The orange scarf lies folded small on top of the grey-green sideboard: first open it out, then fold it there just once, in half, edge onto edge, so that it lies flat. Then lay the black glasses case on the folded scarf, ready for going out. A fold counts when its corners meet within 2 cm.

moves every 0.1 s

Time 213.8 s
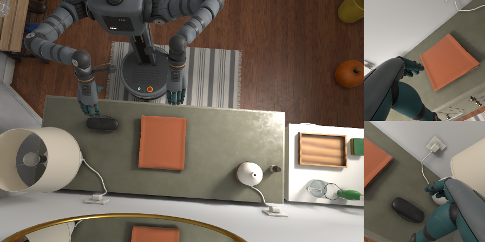C582 R411759302500600500492500400096t515488623i521606624m504606625r487607622l472604602e356735356 L487754314500600500508500600096t515512623i521394624m504394625r487393622l472396602e527724392

R499501502 L499501502
hold
R502502502501500497500
R506504502502501494500
R510505503503501490500e500501499
R516506504504502485500e499501500 L499500501
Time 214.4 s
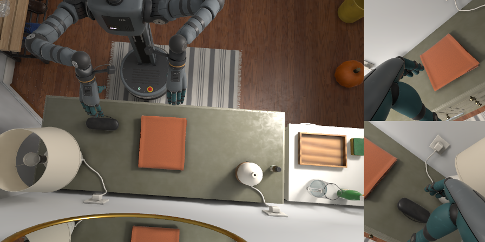C582 R414760303509600503491504400096t515488623i521606624m504606625r487607622l472604602e355736355 L487754314500600500508500600096t515512623i521394624m504394625r487393622l472396602e527724392

R520506505506503481500e499504499
R524505506508504478500e499506498
R528503507511506474500e498506498
R531500508514508470500e497507498
R532495509517510467500e496510498
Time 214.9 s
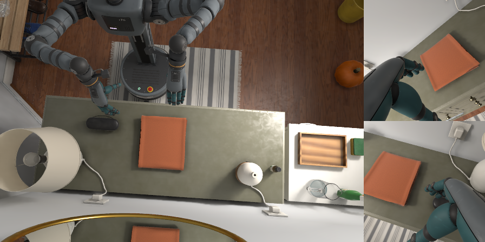C582 R431761306553583517488526404096t515488623i521606624m504606625r487607622l472604602e353740355 L487754314500600500508500600096t515512623i521394624m504394625r487393622l472396602e527724392

R531489508521512464500e497509498
R529482506525514461500e495510499
R525475502529516459500e494513499
R520469497534518458500e496513498
R512465490539519456500e495513499
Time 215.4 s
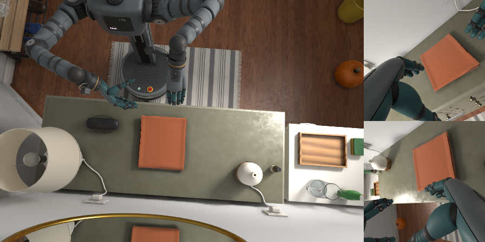C582 R449747307597513519503575433096t515488623i521606624m504606625r487607622l472604602e350746354 L487754314500600500508500600096t515512623i521394624m504394625r487393622l472396602e527724392

R502463482543519455500e494513500
R490465472547520454500e494514500
R480470465550519453500e495513500
R476478462552517453500
R479486464553514454500
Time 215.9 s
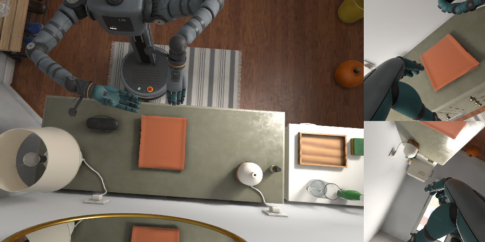C582 R442726288568440457566576499096t515488623i521606624m504606625r487607622l472604602e347753355 L487754314500600500508500600096t515512623i521394624m504394625r487393622l472396602e527724392

R484495469553511455500
R487506472553509456500
R488518474553509456500
R488529477552510457500
R488538481551511459500e508500496
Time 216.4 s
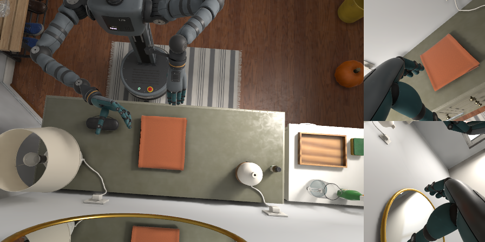C582 R432734269513483402598485516096t515488623i521606624m504606625r487607622l472604602e350756352 L487754314500600500508500600096t515512623i521394624m504394625r487393622l472396602e527724392

R490544487550513461500e509497496
R490549494548515463500e507499497
R488552500545517466500e506502497
R482549503539520471500e504500498
R473544505534522478500e500500500
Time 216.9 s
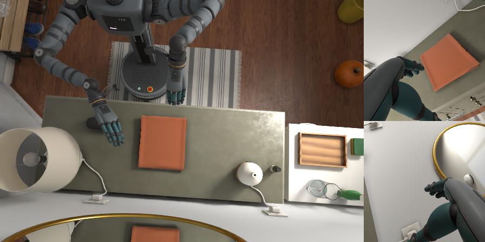C582 R425763266501563422561438451096t515488623i521606624m504606625r487607622l472604602e353757351 L487754314500600500508500600096t515512623i521394624m504394625r487393622l472396602e527723392

R466538508530523483500e496500502
R465534511527523487500e496500502
R467531514524521490500e496500502
R471527516521518492500e496499502
R476523518518516493500
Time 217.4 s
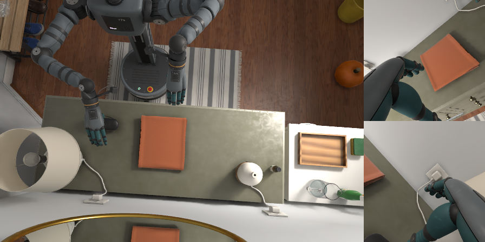C582 R408783274497593462517463409096t515488623i521606624m504606625r487607622l472604602e349758353 L487754314500600500508500600096t515512623i521394624m504394625r487393622l472396602e527724392

R480520518516514495500
R483517517514512496500
R486513515512510497500
R490509512509507499500
R493506509506505499500
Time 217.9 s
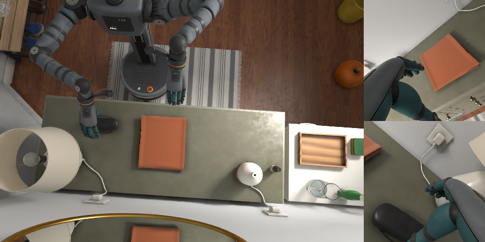C582 R400791283499599487495487401096t515488623i521606624m504606625r487607622l472604602e347759354 L487754314500600500508500600096t515512623i521394624m504394625r487393622l472396602e527724392

R496504506503503499500
R498502503501501500500
hold
hold
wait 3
R498501502
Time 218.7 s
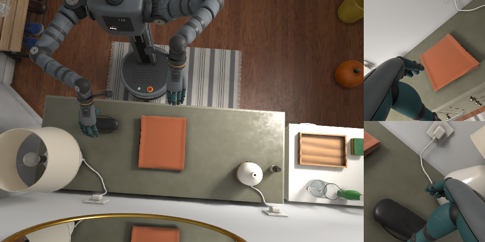C582 R399792284499599490492490401096t515488623i521606624m504606625r487607622l472604602e347759354 L487754314500600500508500600096t515512623i521394624m504394625r487393622l472396602e527724392

R498501503
hold
hold
R499501501
R499503501t500502501i500498501m500497500r500497500l500498501
R499512501t500504501m500499500r500495500l500497502
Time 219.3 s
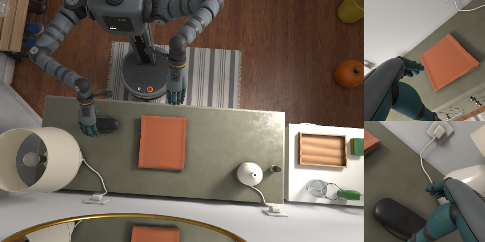C582 R399793285499599489492489401096t515489623i521605625m504605625r488605622l472603603e346759354 L487754314500600500508500600096t515512623i521394624m504394625r487393622l472396602e527724392

R498522501500499500500t500516504i500492503m500496501
R498528500t500502501i500497501m500497500
R499529501t500510502i500494501m500497500
R499524501t500495498i500503499m500500499e499507501
R499518501t500502500i500502499m500499500
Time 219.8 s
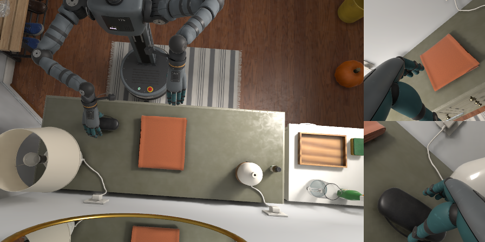C582 R398807284499599490493490401088t515496625i521597627m504602625r488602622l472601604e346766355 L487754314500600500508500600096t515512623i521394624m504394625r487393622l472396602e527724392

R499510502t500510501i500499500m500497500
Rt500518503i500495501m500495501r500496500l500497502
Rt500512501i500498500r500499500l500499500
Rt500486497i500509498m500502500r500501500
Rt500479496i500513497l500502499
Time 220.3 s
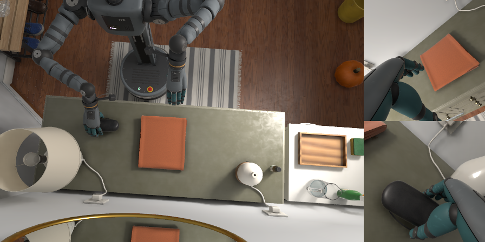C582 R398808284499599490493490401081t515501626i521595627m504599626r488601622l472600604e346766355 L487754314500600500508500600096t515512623i521394624m504394625r487393622l472396602e527724392

R499503501t500481496i500510497
R499505501t500495499
R499506501t500502501
R499506501i501500500
R500507502
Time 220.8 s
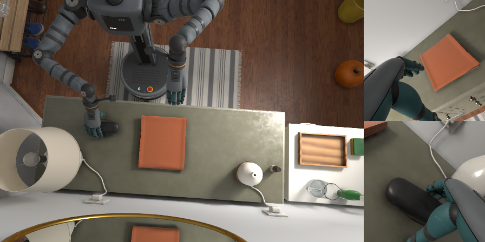C582 R398811284499599490493490401094t515492624i521602625m504601626r487602622l472601604e346768355 L487754314500600500508500600096t515512623i521394624m504394625r487393622l472396602e527724392

R500507502i500499500
R499507502
R499501501
Rt501501500
Rt501500500
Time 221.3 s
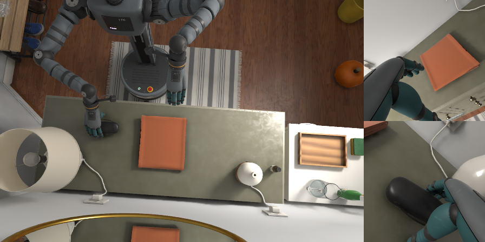C582 R399811284499600490493490401094t514492624i521601625m504601626r487602622l472601604e346768355 L487754314500600500508500600096t515512623i521394624m504394625r487393622l472396602e527724392

hold
hold
Rt502501501
Rt501502501i500499501r500499500
R499500500499499498500t501502500i500499500m500499500l500499501
R500499499498498497500t501502500i500498500m500498500r500498500l501500500
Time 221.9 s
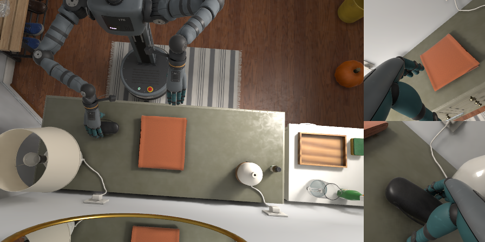C582 R399811284501599489494489401092t515494625i521600626m504600626r488601622l472601604e345768355 L487754314500600500508500600096t515512623i521394624m504394625r487393622l472396602e527724392

R500499498497498497500t500503501i500498500m500499500l500498501
R500499497498498497500t500508502i500495501m500497500r500498500
R500499497498498497500t500511502i500494501m500497500
R500499497498498497500t500507501i500496501m500498500r500498500l500499500
R500499498498498497500t500505500i500497500m500498500
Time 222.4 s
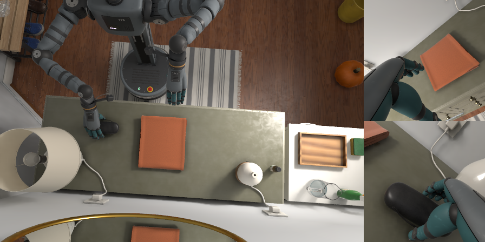C582 R399810282507599486497486401077t515503626i521594627m504597626r488598622l473596607e344769356 L487754314500600500508500600096t515512623i521394624m504394625r487393622l472396602e527724392

R500500498498498498500t500504500i500498500r500495500l500497501
Rt500504500i500498500m500498500r500499500l499503499
Rt500503500i500498500m500498500r500495500l499500500
R499500501t499489498i500504499m500499500r500499500l499502499
Rt500494498i500502499m500498500r500498500
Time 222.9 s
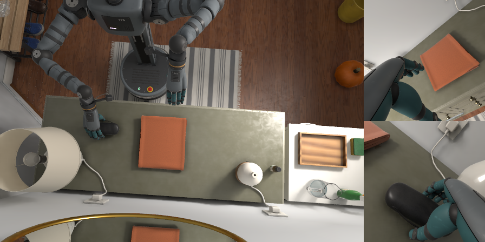C582 R400810281508598485499485401077t515502626i521593626m504595625r488594622l472594607e343770356 L487754314500600500508500600096t515512623i521394624m504394625r487393622l472396602e527724392

Rt500496499m500499500
Rt500506501i500497501m500498500
Rt500499500i500501500m500500499l500499500
Rt500502500i500499500m500499500r500496500l501496502
Rt500497499i500501499m500498500r500497500
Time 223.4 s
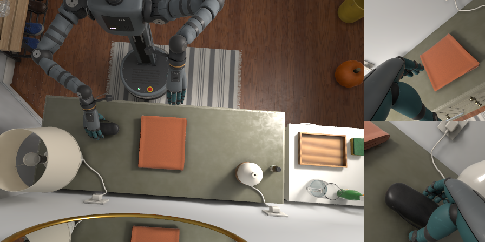C582 R400810281508598485498485401076t515502625i521592626m504593625r488591622l472593608e343770356 L487754314500600500508500600096t515512623i521394624m504394625r487393622l472396602e527724392

Rt500501499i500497499m500496500r500497500
Rt500501499i500496500
Rt500503500
Rt500504500i500497500m500498500r500495500l500499500
Rt500508500i500495500m500497500l500496501
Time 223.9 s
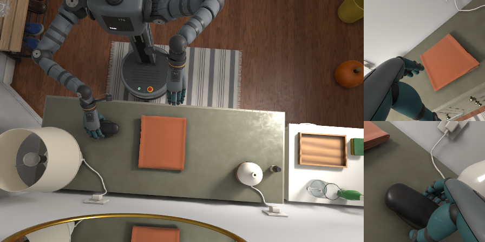C582 R400810281508598485499485401068t515505624i521588625m504589625r488587622l473590609e343769356 L487754314500600500508500600096t515512623i521394624m504394625r487393622l472396602e527724392

Rt500511500i500493500m500496500
Rt500510500l500496500
Rt500511500i500492500m500495500r500498500l500495500
Ri500492500m500495500
Ri500492500m500495500l500497500
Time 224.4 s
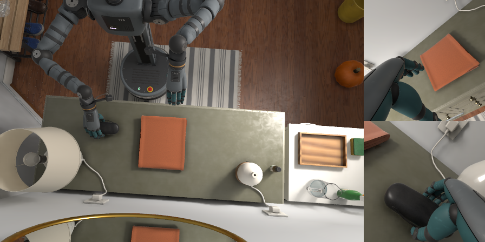C582 R400810281508598485499485401060t515510624i521585626m504585625r488585622l473583609e343770356 L487754314500600500508500600096t515512623i521394624m504394625r487393622l472396602e527724392

Rt501509500i500491500m500495500r500498500l500498500
hold
hold
hold
R499494501
R499484501
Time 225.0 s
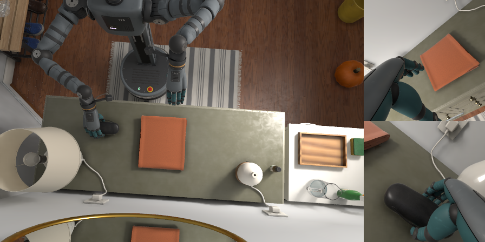C582 R400809281508598485498485401059t515510625i521584626m504584626r488584622l473581609e343769356 L487754314500600500508500600096t515512623i521394624m504394625r487393622l472396602e527724392

R501479493499500499500
R505480481498501500500
R509487467496502500500t500510499i500492499m500496499r500498500l500499500
R511497458495503500500
R511503455495503500500e541497483
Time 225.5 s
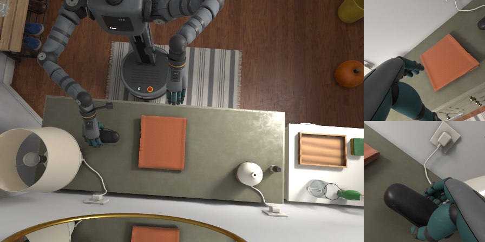C582 R403801267508598480496480402056t516512624i521584625m504583625r488583622l473580609e354766350 L487754314500600500508500600096t515512623i521394624m504394625r487393622l472396602e527724392

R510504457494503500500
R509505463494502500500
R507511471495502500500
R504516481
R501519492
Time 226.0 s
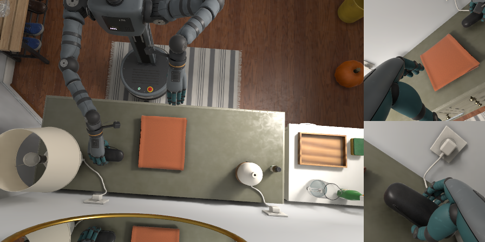C582 R408806247507596473492474404055t516513624i521583625m504583625r488583622l473580609e376767345 L487754314500600500508500600096t515512623i521394624m504394625r487393622l472396602e527724392

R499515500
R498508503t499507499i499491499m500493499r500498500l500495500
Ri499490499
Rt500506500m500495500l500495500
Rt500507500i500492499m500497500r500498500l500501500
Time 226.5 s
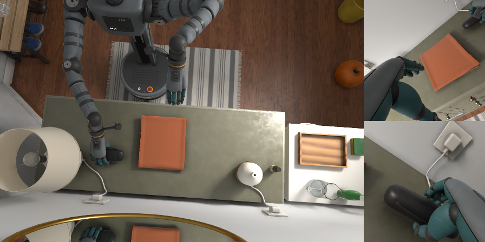C582 R407810246507596472492473404042t515519623i520576625m504576625r488581622l472576609e377769345 L487754314500600500508500600096t515512623i521394624m504394625r487393622l472396602e527724392

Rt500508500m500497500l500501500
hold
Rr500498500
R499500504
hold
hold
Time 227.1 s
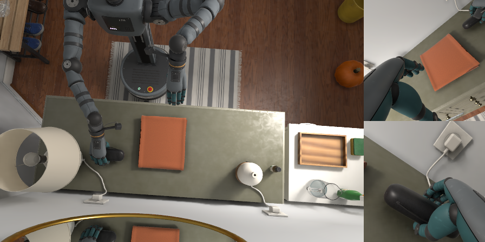C582 R408810247506596472492473404042t515520624i521577625m504576625r488578622l472577609e376769345 L487754314500600500508500600096t515512623i521394624m504394625r487393622l472396602e527724392

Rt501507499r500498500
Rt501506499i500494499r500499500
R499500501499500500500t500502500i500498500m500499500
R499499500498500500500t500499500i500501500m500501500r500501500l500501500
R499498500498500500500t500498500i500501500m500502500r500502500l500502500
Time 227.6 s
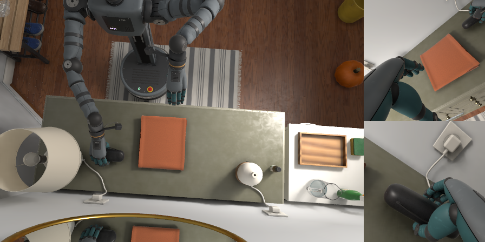C582 R408809246506595471492471405045t515518624i521578625m504577625r488578622l472578609e377769345 L487754314500600500508500600096t515512623i521394624m504394625r487393622l472396602e527724392

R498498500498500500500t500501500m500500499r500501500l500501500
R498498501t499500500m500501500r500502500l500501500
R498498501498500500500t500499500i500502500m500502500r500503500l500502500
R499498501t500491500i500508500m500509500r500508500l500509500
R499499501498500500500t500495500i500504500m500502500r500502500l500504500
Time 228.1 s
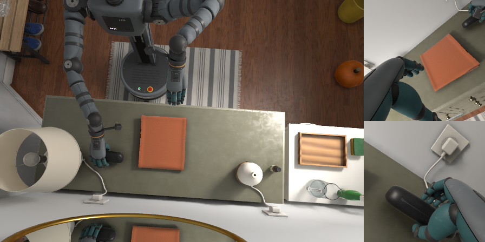C582 R407808244506595468492469405055t515513624i521583625m504583625r488584622l472585610e377769345 L487754314500600500508500600096t515512623i521394624m504394625r487393622l472396602e527724392

R499498501t500492500i500506500m500505500r500505500l500506500
R498499502498500500500t500498500i500501500m500501500r500501500l500501500
R499498502t501493500i500506500m500507500r500507500l501504499
R498499501499501500500t501499500i500501500m500502500r500502500l501501500
R499498501498500500500t500494500i500506500m500506500r500506500l500505499
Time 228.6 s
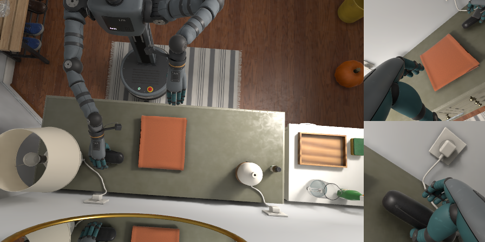C582 R407807243506594465492466406067t515506624i521588625m504587625r488589622l473589609e377769345 L487754314500600500508500600096t515512623i521394624m504394625r487393622l472396602e527724392

R499498501498500500500t500499500i500501500m500501500r500501500l500502500
R499498504t500493500i500506500m500506500r500506500l500506498
R499495507t500490500i500510500m500510500r500510500l500508496
R498487507t500489500i500510500m500511500r500510500l499509496
R499477506
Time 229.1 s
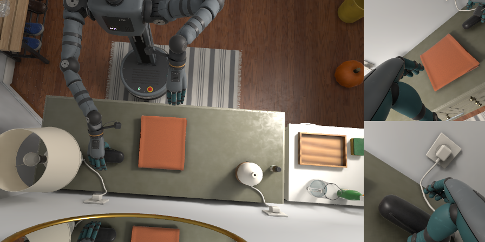C582 R407802245506593464492464407092t515494624i521601625m504600625r488600622l472599605e374768345 L487754314500600500508500600096t515512623i521394624m504394625r487393622l472396602e527724392

R500471510501496502500l500503499
R500471515503492505500e488480501
R499481520504489506500
R499492523505487508500
R499497525506486509500
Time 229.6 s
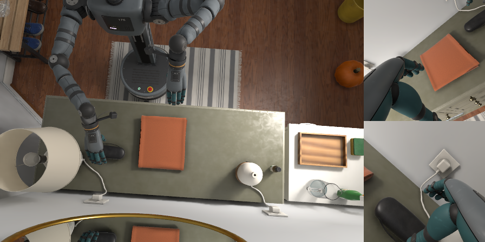C582 R407792254501596471513471405094t515492624i521601625m504601625r488601622l472601604e366761346 L487754314500600500508500600096t515512623i521394624m504394625r487393622l472396602e527723392

R499497525506485508500
R499498525507485508500
R500498524506485508500
R500497524506485508500
R498498524505485509500
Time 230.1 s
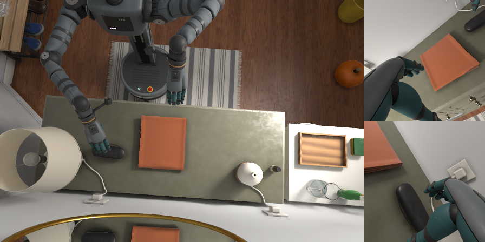C582 R408790267492598481543486411094t515492624i521601625m504601625r488601622l472601604e359759348 L487754314500600500508500600096t515512623i521394624m504394625r487393622l472396602e527724392

R495499524502485509500
R491500523499485508500
R488500521496485507500
R487501520495484507500e477499512
R486502519494484507500
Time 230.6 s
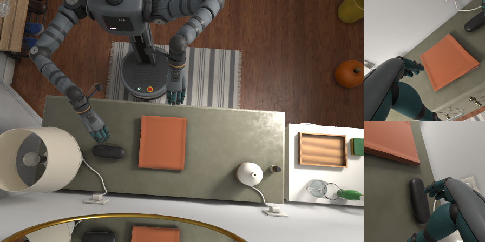C582 R402790278484595472569490429094t515492624i521601625m504601625r488601622l472601604e347758354 L487754314500600500508500600096t515512623i521394624m504394625r487393622l472396602e527724392

R486502519494485506500
R487501520494485506500
R487501520494485507500
R486502519494485507500
R486502519495485507500
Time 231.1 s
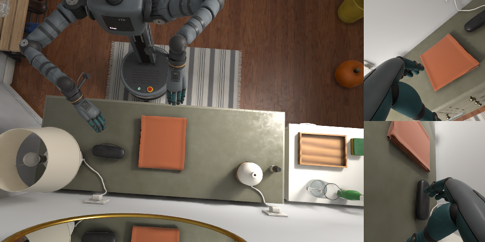C582 R395790287483588456588494453094t515492624i521601625m504601625r488601622l472601604e335760362 L487754314500600500508500600096t515512623i521394624m504394625r487393622l472396602e527724392

R487501519495485506500
R487501518495486506500
R489502515495488505500
R492502511496491504500
R495501507498495503500
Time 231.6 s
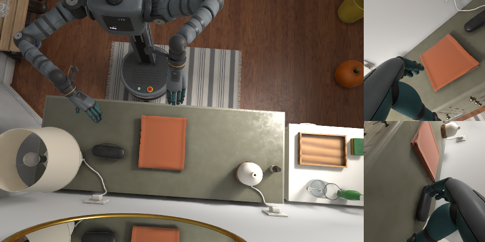C582 R390790294485582444597499474094t515492624i521601625m504601625r488601622l472601604e327762371 L487754314500600500508500600096t515512623i521394624m504394625r487393622l472396602e527724392

hold
hold
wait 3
R500501500
hold
hold
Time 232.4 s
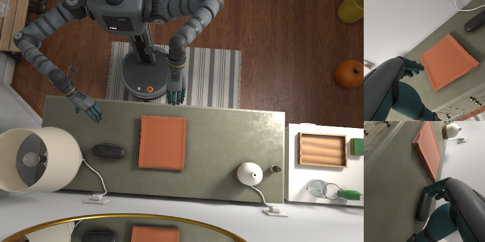C582 R390790294485582444597500474094t515492624i521601625m504601625r488601622l472601604e327762371 L487754314500600500508500600096t515512623i521394624m504394625r487393622l472396602e527724392

hold
hold
Rt500499500i498501500m500488500r500494500l500499500
Rt500497500i496503499m500462488r500472496l501482505
Rt500496499i495504498m501447464r501444472l505453498
Rm502461456r502448454l507441471
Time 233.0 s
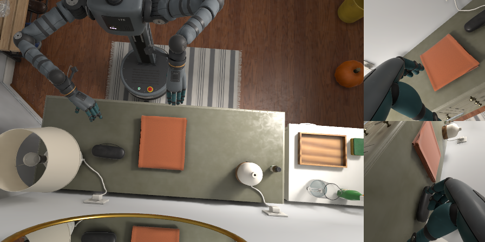C582 R390790294485582444597500474074t515489623i517602625m505552601r489555606l476565607e327762371 L487754314500600500508500600096t515512623i521394624m504394625r487393622l472396602e527724392

Rm502482467r501471454l504461453
Rt500499500m501496486l501488462
Rm500498493r501500492l499501481
Rm500499495r501500498l501500497
Rr500501496l501500497
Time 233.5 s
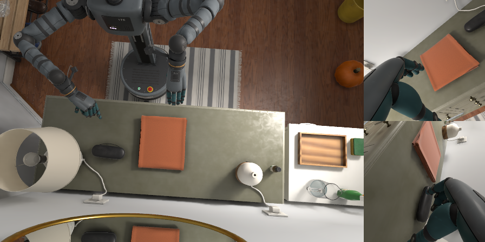C582 R390790294485582444597500474070t515488623i516602625m506543575r490539570l479539562e327762371 L487754314500600500508500600096t515512623i521394624m504394625r487393622l472396602e527724392

Rm500500499
Rr500500498l500500498 L502500501500499500500
Rr500500499 L506500501499498501500
L512499502499496503500
L517499502499494504500
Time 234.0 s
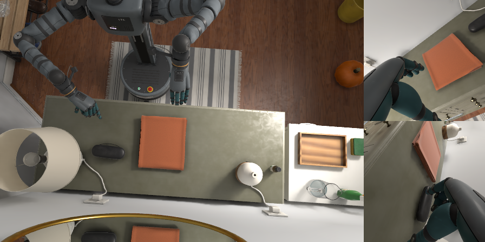C582 R390790294485582444597500474070t515488623i516602625m506543574r490540566l479539560e327762371 L490753314497600499503501600096t515512623i521394624m504394625r487393622l472396602e528725393

L522499501499492504500e504504507
L526500502499491505500e505505509
L529500503498490507500e507510510
L531503503498489508500e509514509
L533506503499488509500e509516508
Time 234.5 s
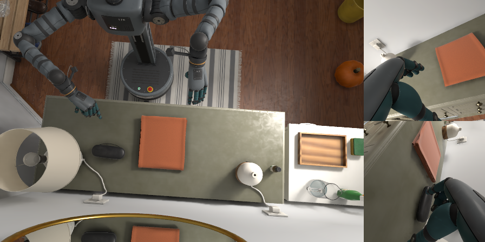C582 R390790294485582444597500474070t515488623i516602625m506543574r490540566l479539560e327762371 L506753314484599495484503599096t515512623i521394624m504394625r487393622l472396602e533732398

L534510503500488510500e509518507
L533514503500488511500e509521506
L530518503501489512500e508523504
L527522502502490513500e507524501
L522526500503491513500e506526497
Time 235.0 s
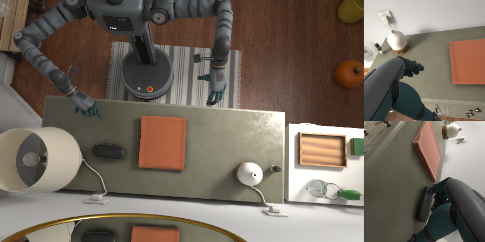C582 R390790294485582444597500474070t515488623i516602625m506543574r490540566l479539560e327762371 L522762314462592492464494593096t515512623i521394624m504394625r487393622l472396602e539747401

L515529496503492513500e504525493
L507532494504494513500e503525489
L500533491505496513500e501527485
L492533488506497511500
L484532485506499510500e496529473
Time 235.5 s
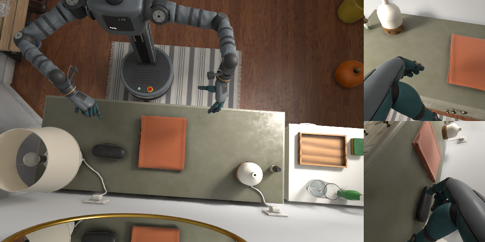C582 R390790294485582444597500474070t515488623i516602625m506543574r490540566l479539560e327762371 L522779307441581496460475588096t515512623i521394624m504394625r487393622l472396602e540763393

L476527481506501508500e494515474
L471522480506503505500e491511469
L465517478506505503500e487511464
L463513478506505501500e484507462
L462507478505505498500e482500462
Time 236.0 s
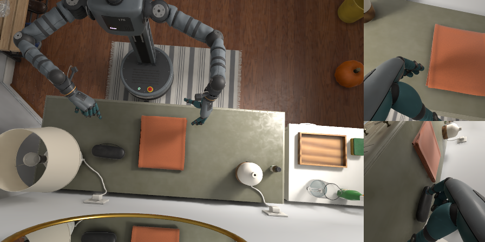C582 R390790294485582444597500474070t515488623i516602625m506543574r490540566l479539560e327762371 L505789295436576510468462587096t515512623i521394624m504394625r487393622l472396602e534769376

L461503479504506496500e480495463
L462501478503505493500e478489464
L464501475502504489500e473485462
L467501473500503487500e471484465
Re502499497 L471500473498501485500e469482469
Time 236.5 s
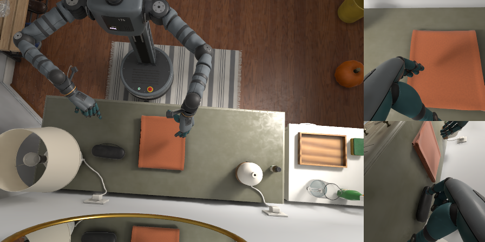C582 R390790294485582444597500474070t515488623i516602625m506543574r490540566l479539560e327762371 L486790281452586518468464588096t515512623i521394624m504394625r487393622l472396602e521764357

L475498475497500484500e468482472
L479494478496500485500e470481478
L483491481495500485500e470481480
Re501496498 L486487483495500485500e470480484
L488486485494500486500e472481486
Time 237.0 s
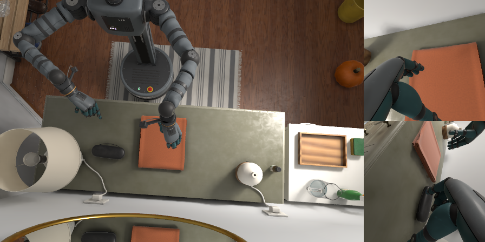C582 R390790294485582444597500474070t515488623i516602625m506543574r490540566l479539560e327762371 L477785268480597511461481590096t515512623i521394624m504394625r487393622l472396602e506753346

L490485487494499487500e474484490
L492487490494499489500e478486492
L494488493495499490500
L496489495496499492500
L497492497497500495500
